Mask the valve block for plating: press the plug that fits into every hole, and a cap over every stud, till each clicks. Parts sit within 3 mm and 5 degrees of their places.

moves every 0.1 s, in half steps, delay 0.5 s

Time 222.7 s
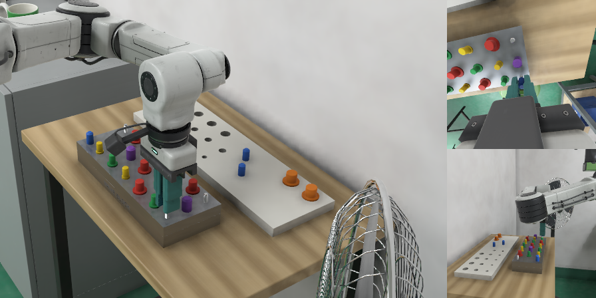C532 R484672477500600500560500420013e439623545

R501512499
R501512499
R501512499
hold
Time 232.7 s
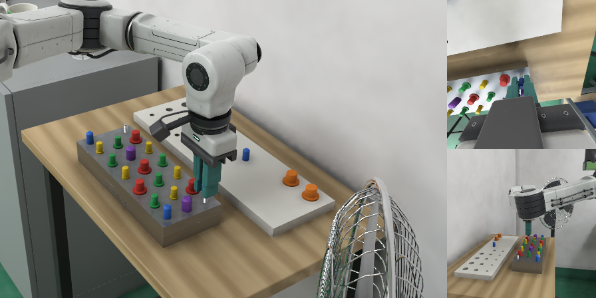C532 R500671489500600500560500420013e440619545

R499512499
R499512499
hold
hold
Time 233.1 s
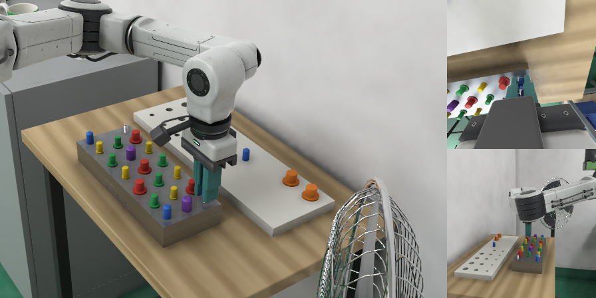C532 R500674489500600500560500420013e440622544

hold
hold
hold
R499508499
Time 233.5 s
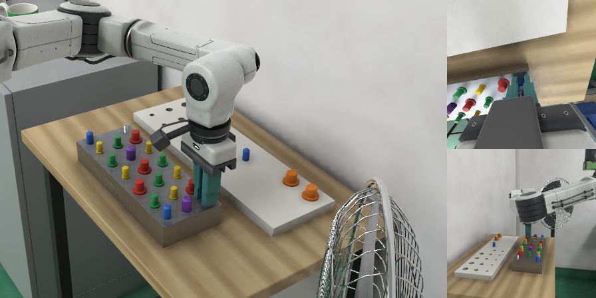C532 R500675489501600501560500420013e440622544

R499504499
R499502499
hold
R499500499
hold
hold
hold
R499498499
hold
hold
hold
R499498499499500501514
hold
R499498499500500500500
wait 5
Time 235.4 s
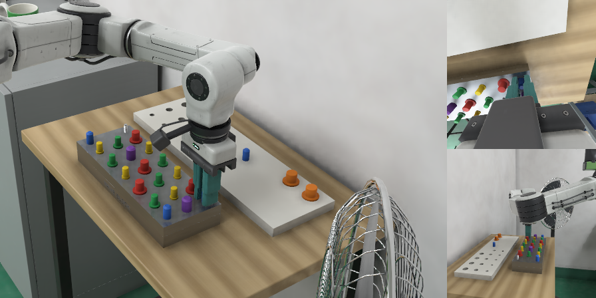C532 R500675489500600500560500420013e440622544

hold
hold
R500494500
R500484500
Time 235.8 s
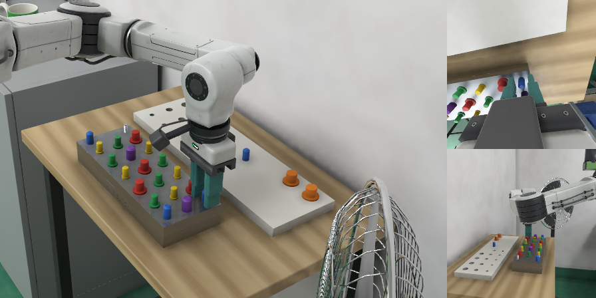C532 R500675489500600500560500420027e440622544

R503472503
R508464512e502474506
R515464532e497470508
R522472552e488476511
R528484571e481484509
R535494584e480488507
R537498596e484488506
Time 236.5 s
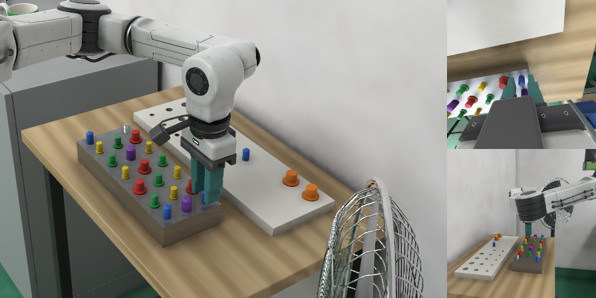C532 R501671490500600500560500420027e440619545

R538498600e491488505
R539496599e497488503
R538500592e503490500
R532520576e509502498
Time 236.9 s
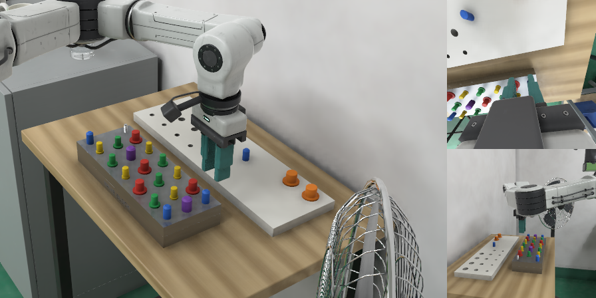C532 R506666502500600500560500420027e437615547

R525538561e507514496
R516548539e504522496
R507550520e502524496
R502546509e499524496
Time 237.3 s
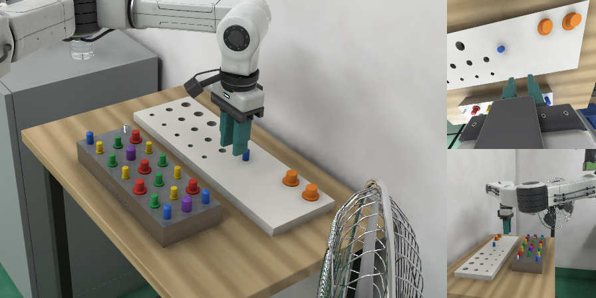C532 R514666522500600500560500420027e436613547

R500536503e499518496
R501526499
R501516499
hold
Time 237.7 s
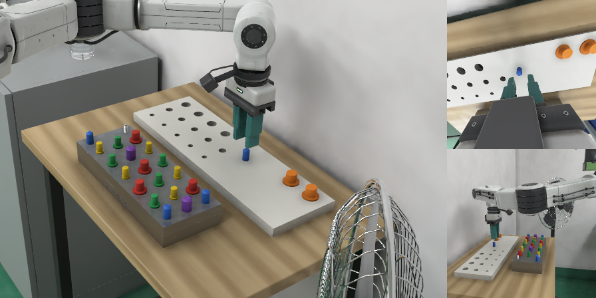C532 R519674534500600500560500420027e437617547

hold
hold
R500498500500500500473
hold
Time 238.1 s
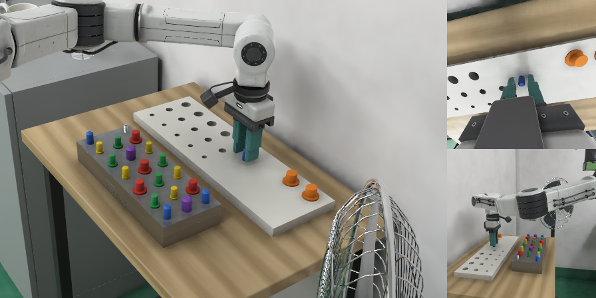C532 R519681534500600500560500420027e438620546

hold
R499500499
hold
hold
hold
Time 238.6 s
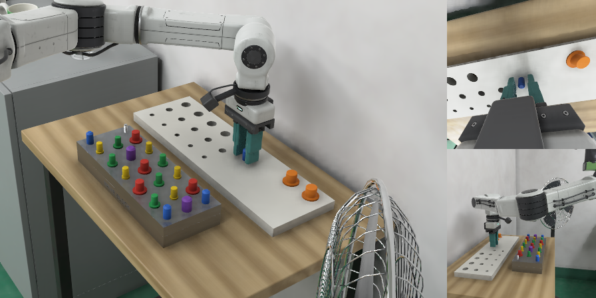C532 R519681534500600500560500420025e438620546

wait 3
R500494500
R500486500
R499472499
R494462500
R483450505
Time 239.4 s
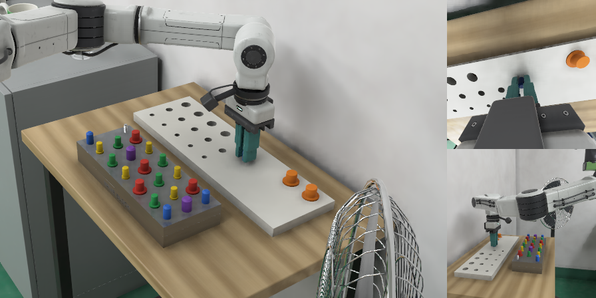C532 R519681534500600500560500420013e437620546

R468444507
R443456511e445476517
R418472514e422484518
R405488517e408496514
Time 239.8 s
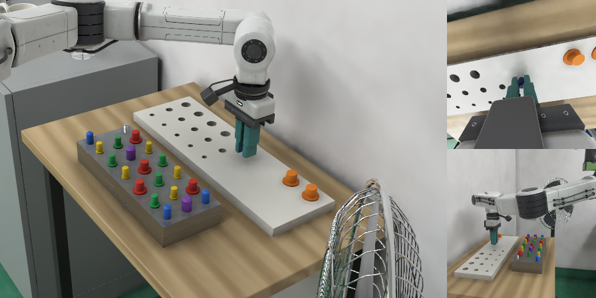C532 R518676534500600500560500420013e437618546

R405500517e406504509
R405502517
R405502517
R405498520
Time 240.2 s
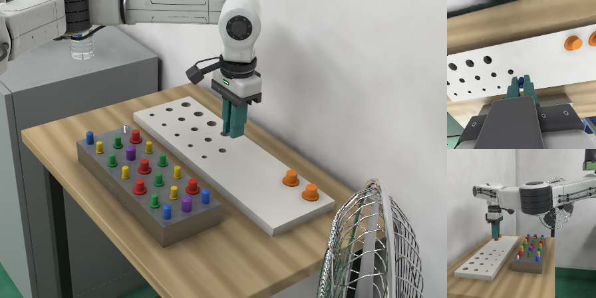C532 R507667537501600501560500420013e426613550

R405496520
R412498519e412496485
R424500517e422494484
R434502513
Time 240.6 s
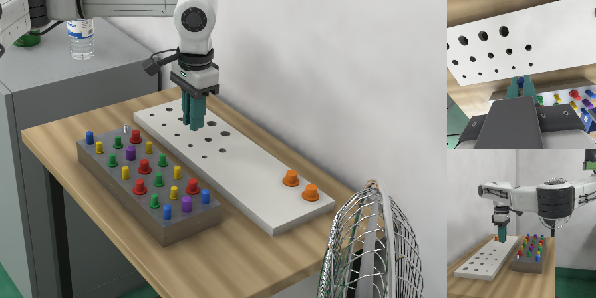C532 R487667540501600500560500420013e405614551

R444502509
R456504504
R467508502
R482510500
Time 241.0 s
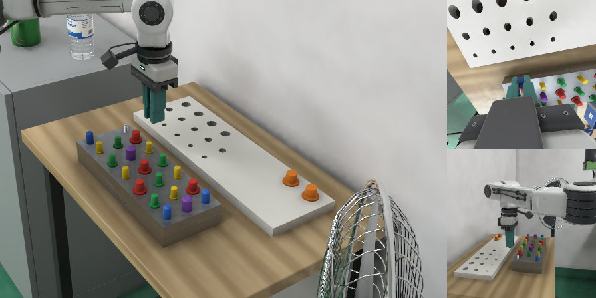C532 R469667544501600500560500420013e386614548

R494508500
R499504499
hold
R500500500
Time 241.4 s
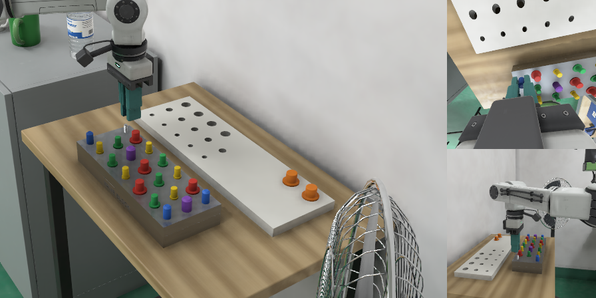C532 R459668546501600500560500420013e377615544

hold
hold
hold
R500500497
hold
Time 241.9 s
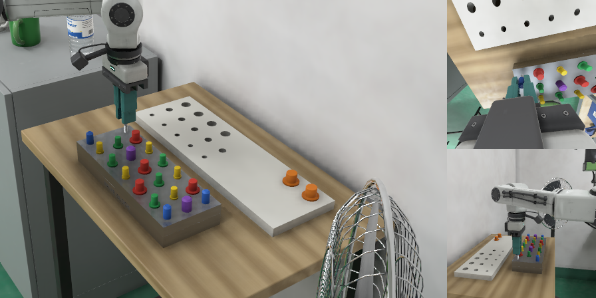C532 R458670546500600500560500420013e376616544

R500500497
hold
hold
hold
hold
R499500499
R497500497
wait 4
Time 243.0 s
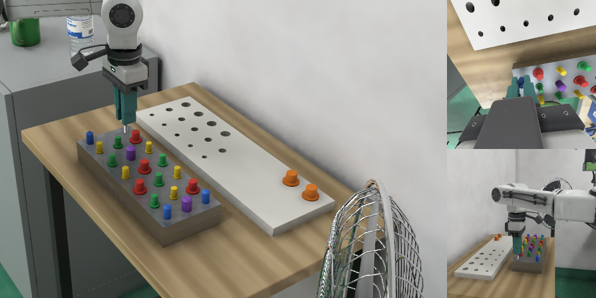C532 R458670545500600500560500420013e376616544

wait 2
R499502499
R499504499
R499506499
R500510500
R500512500
R500516500
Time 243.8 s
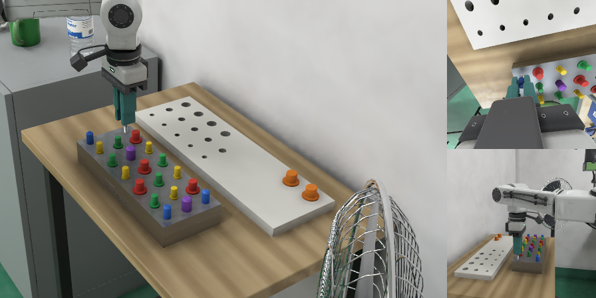C532 R458670545500600500560500420013e375616544

R500516500
R501516499
R500514497
R500512497
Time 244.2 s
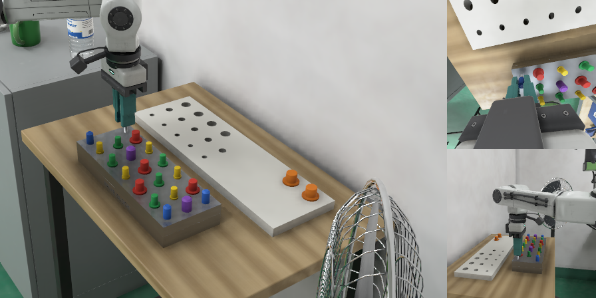C532 R458672545500600500560500420013e375617543

R499512499
R499512499
hold
R500512497
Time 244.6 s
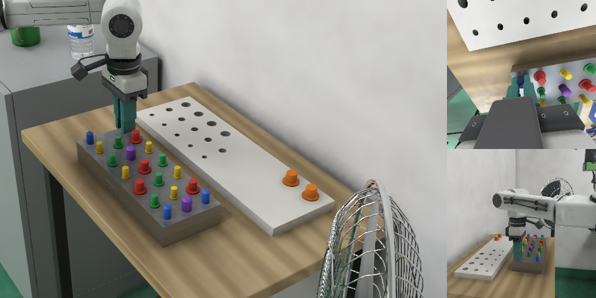C532 R458675545500600500560500420013e375619543

hold
hold
R500508497
R500504497
R500502497
Re501494501
R500500497
R500498497
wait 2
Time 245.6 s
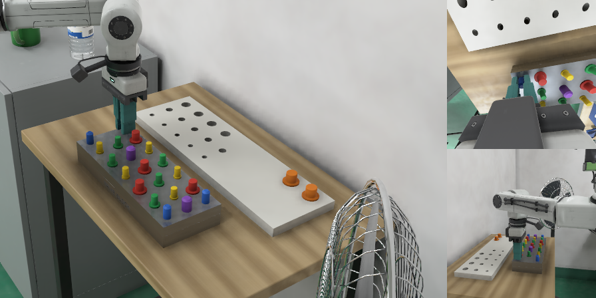C532 R458675545501600501561500420013e375619543

hold
hold
hold
hold
hold
R500498497500500500515
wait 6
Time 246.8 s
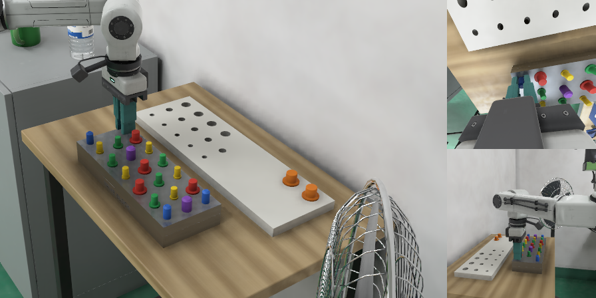C532 R458675545500600501561500420013e375618543

hold
hold
hold
R500492500
